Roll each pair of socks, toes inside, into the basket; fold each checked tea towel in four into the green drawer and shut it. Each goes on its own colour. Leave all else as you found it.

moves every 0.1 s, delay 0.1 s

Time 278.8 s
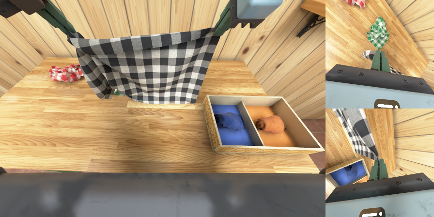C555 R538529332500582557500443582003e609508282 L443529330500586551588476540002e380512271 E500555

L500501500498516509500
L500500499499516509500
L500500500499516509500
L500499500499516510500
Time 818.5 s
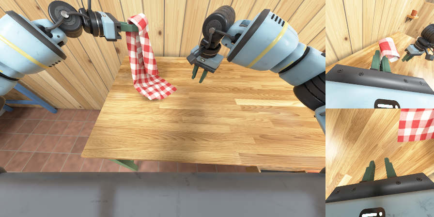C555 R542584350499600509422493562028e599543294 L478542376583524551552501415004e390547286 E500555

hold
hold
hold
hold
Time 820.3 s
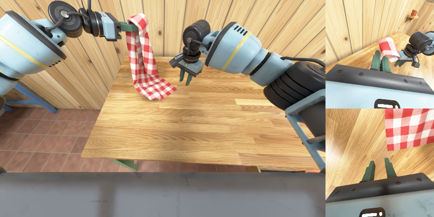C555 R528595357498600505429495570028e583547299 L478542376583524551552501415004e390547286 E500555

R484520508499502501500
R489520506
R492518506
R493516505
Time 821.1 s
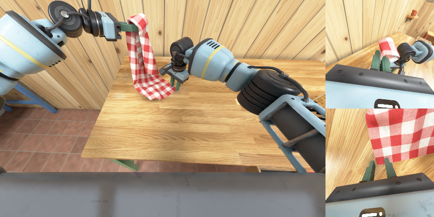C555 R519609362496600504431495572028e570553300 L478542376583524551552501415004e391547286 E500555

hold
R500501500
hold
hold
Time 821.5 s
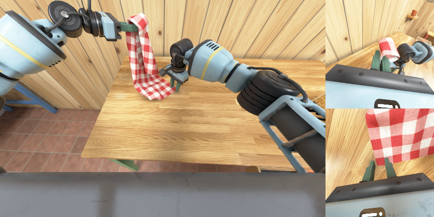C555 R519610362496600504431494572028e570554300 L478542376583524551552501415004e390547286 E500555

R500501500
R499502500
R499502500
R499502500
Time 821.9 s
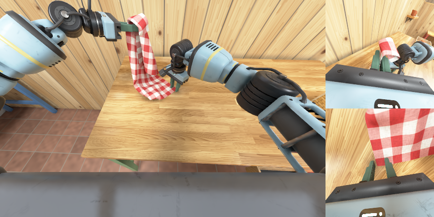C555 R518611362496600504431494572028e570554300 L478542376583524551552501415004e390547286 E500555

hold
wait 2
R500500501
R500502501
R500503500
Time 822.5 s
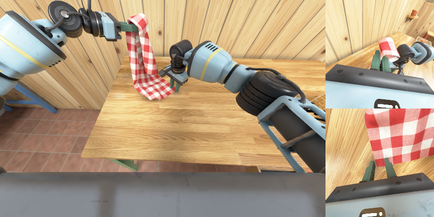C555 R518611362496600504431494572028e569554300 L478542376583524551552501415004e390547286 E500555

R500504500
R500504500
hold
hold
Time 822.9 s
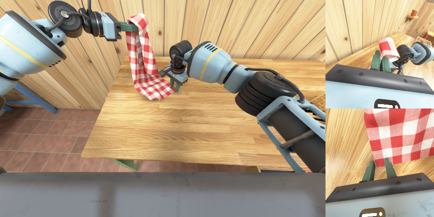C555 R518612362496600504431494572028e569554300 L478542376583524551552501415004e391547286 E500555

hold
L500500501
hold
R500503500
hold
R500504500500500500497
hold
R500503501501500500496
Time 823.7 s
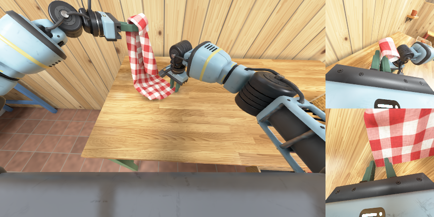C555 R518612362497600504431495572026e569554300 L478542376583524551552501415004e391547286 E500555

hold
hold
R500504500
R500504500500500500497
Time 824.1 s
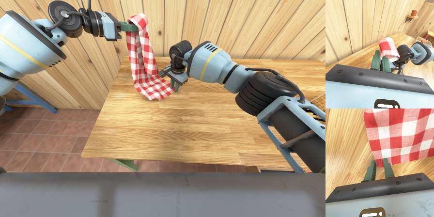C555 R518612362497600504431495572022e569554300 L478542376583524551552501415004e391547286 E500555

hold
R499504501
R499503501
R499503501500500500496
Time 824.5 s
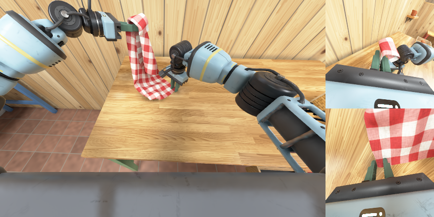C555 R518612362497600504431495572020e569554300 L478541376583524551552501415004e391547286 E500555

hold
R500504500
hold
R500504500500500500497
hold
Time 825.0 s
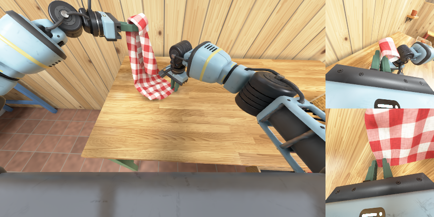C555 R518612362496600504431494572017e569554300 L478542376583524551552501415004e391547286 E500555

hold
hold
R500503500500500500496
hold
R501504500
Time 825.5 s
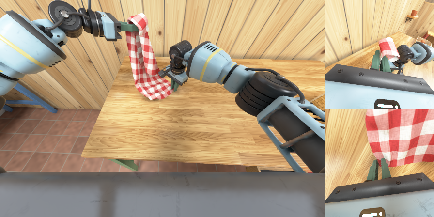C555 R518612362496600505431494572011e569554300 L478542376583524551552501415004e391547286 E500555

hold
R501504500500500499497
R501504500500500499507
hold
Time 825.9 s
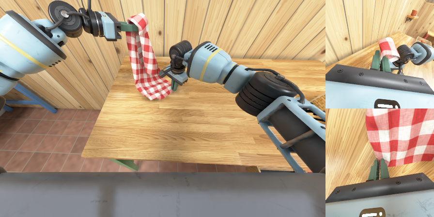C555 R518612362496600505431494572006e569554300 L478542376583524551552501415004e391547286 E500555

hold
R501504500499500500497
hold
hold
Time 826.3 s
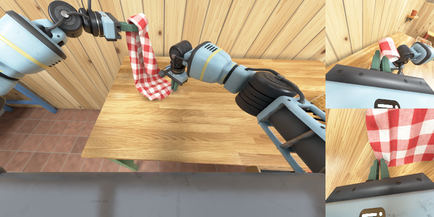C555 R518612362496600505431494572002e569554300 L478542376583524551552501415004e391547286 E500555

R501504499500500499505
R501504499500500499504
hold
R501504500499501500495
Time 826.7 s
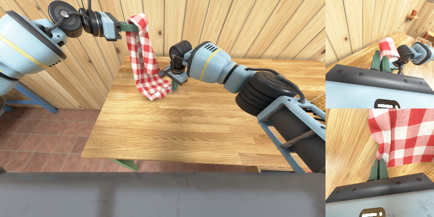C555 R518612362496600505431494572003e569554300 L478542376583524551552501415004e391547286 E500555

hold
hold
hold
R501504500500500499500
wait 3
R502489498 L498497496499501500500
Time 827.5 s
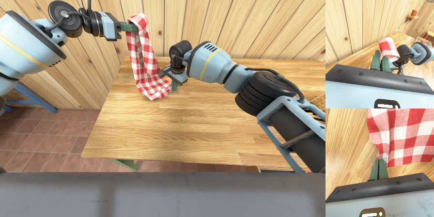C555 R518612362496600505431494572002e569554300 L478542376583524551552501415004e391547286 E500555

R503473496 L495493492
R504462493501500501500 L493490488499501500500
R507463490501500502500 L493491486499502500500
R511465490502501503500 L493491484500502501500
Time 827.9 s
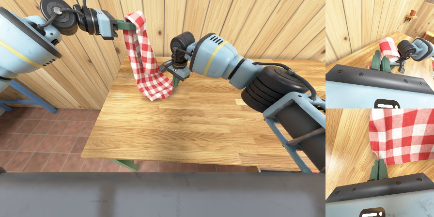C555 R519602360496600505431494572002e573550301 L476539373583525550551500414004e388546284 E500555

R514466490503501503500 L493491483500502501500
R515466489504501503500 L492490482499502501500
R515467489504501504500 L491490481499502501500
R514467487504501504500 L491490481499502501500
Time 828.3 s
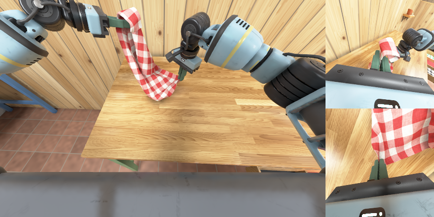C555 R525587356492599510433487573002e585545299 L473535365584526547549500413004e383544280 E500555

R514467486503501503500 L493491482499502501500
R514469485503502503500 L494493481500502501500
R515470485504502503500 L494495480500502501500e488494487
R515471483504501503500 L495496479499502501500
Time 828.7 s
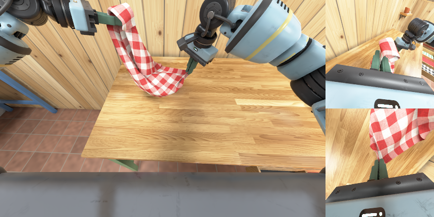C555 R531573350487598516435479573002e596540295 L470531357585528545546500411004e378542275 E500555

R515471482504501503500 L496496478499502501500
R515473482504501503500 L497497477499502501500
R516472482504501503500 L497496477500502501500
R518472483503501503500 L497496478500503501500
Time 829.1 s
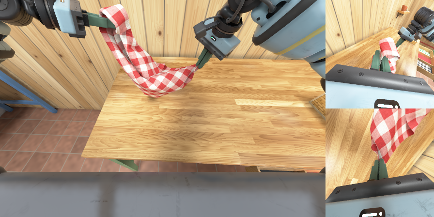C555 R537560342483596523437471573002e607536290 L468530348586529542544500410004e373540270 E500555

R519471483503501503500 L497496478
R519472482504501502500 L496497477499502501500
R517473480504501502500 L496497476499503501500
R516473478504501503500 L496498474499503501500
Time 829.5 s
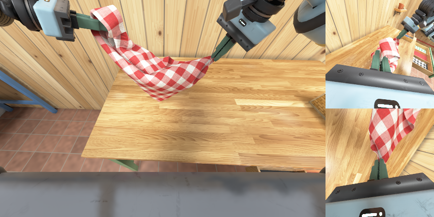C555 R546548335480593529440465572002e615533284 L466528338587531539541500409004e369540264 E500555

R515473476505501503500 L496499472499503501500
R515474475505502503500 L496498471500503501500
R515474474505502503500 L496499471500503502500
R515476474505501502500 L496500471499504502500
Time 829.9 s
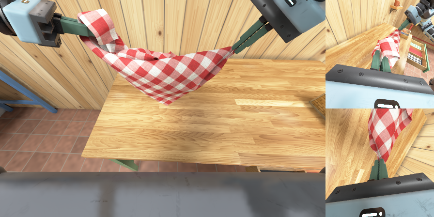C555 R552536324476590536443457570002e623529277 L464528326588532536538500407004e365539257 E500555

R513479476505501502500 L496501473
R508487485 L497501484499502501500
L499500495
L500500501500501500500
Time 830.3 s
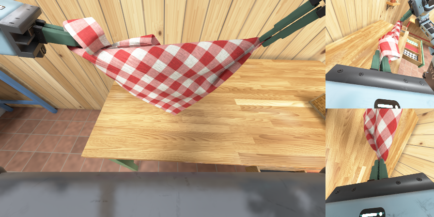C555 R558528315474587543446450568002e629527271 L463528315588534532534500406004e362539250 E500555

L500501501
hold
hold
hold
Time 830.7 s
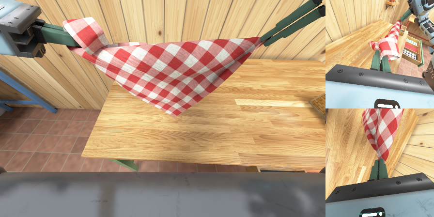C555 R558528315474587542445451568002e629527270 L463528315589534531533500406004e362539250 E500555

hold
hold
hold
hold
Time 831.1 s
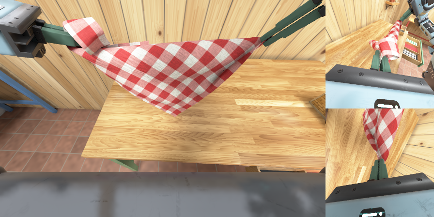C555 R558528315474587542445451568002e629527270 L463528315589534531533500406004e362539250 E500555

hold
hold
hold
R498514501 L497513501
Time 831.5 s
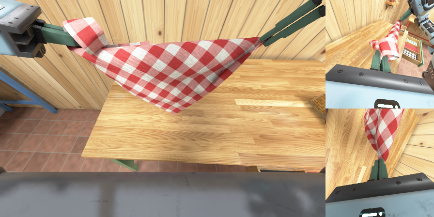C555 R558528315474587542445451568002e629527270 L463528315589534531533500406004e362539250 E500555

R496528503499501500500 L494526504500500501500
R496532507498501499500 L494531507500499502500
R497528511497500499500 L495528510499499502500e499502497
R497527514497500499500 L495527514499499503500e501503502
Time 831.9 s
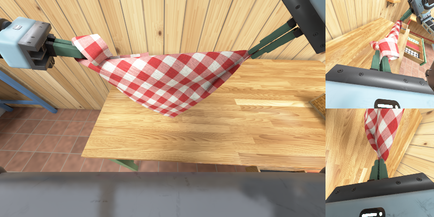C555 R556537316475588541446452569002e630531270 L461537317588536532534500406004e361541248 E500555

R497526517497500498500 L495525519499498503500e502505506
R496524519497500498500e494507508 L496526521499498503500
R496522521497500498500 L496525523499498502500
R497521521498500498500 L495525524499498503500
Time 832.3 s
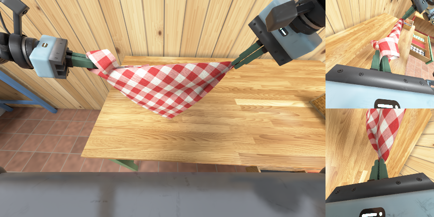C555 R555548323477590536444457571002e628535273 L459547324586539533536500407004e362543250 E500555

R497521521499500499500 L494523525499498503500
R497521521498500499500 L496524524499497503500
R496519522498500499500 L497523523499497503500
R496518522498500498500 L497523523499497503500
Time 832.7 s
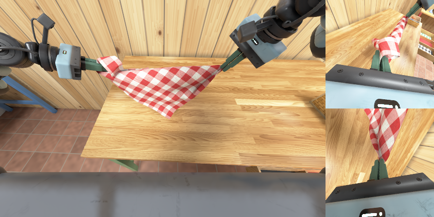C555 R553557332479592533443461573002e624538277 L457558335583543535539500408004e365546256 E500555

R497517522 L497524524499497503500
R498517522499501499500 L497525525499497503500
R498517521498501499500 L497525525499498503500
R497515520498500499500 L498524524498498503500e511504515
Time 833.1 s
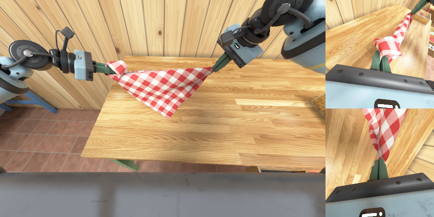C555 R552565342481593530443464574002e619541282 L456569346580547538543500410004e369550262 E500555

R497513518499500498500 L499524524498497503500
R497513517499500498500 L499523523499497503500
R497513517498500499500 L499525522499498503500
R497512517498500499500 L499525522499498503500
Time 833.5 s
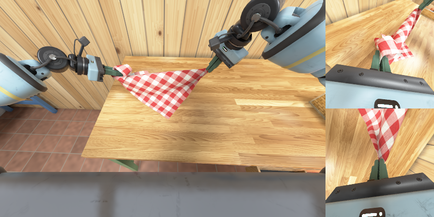C555 R550572351483595528442468575002e614543286 L456580356576552539546500411004e374553269 E500555

R497513517 L499525522498497503500
R498513517499500499500 L499524522499497503500
R499512516498500499500 L499522521499498503500
R499508510 L499514513
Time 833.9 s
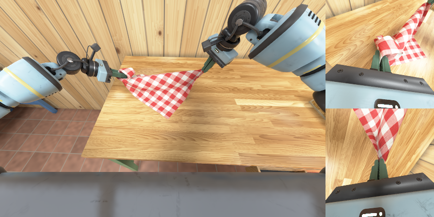C555 R549577358484595525441470575002e608545289 L455590366573556540548500412004e380557275 E500555

L500505504500499501500
hold
hold
hold
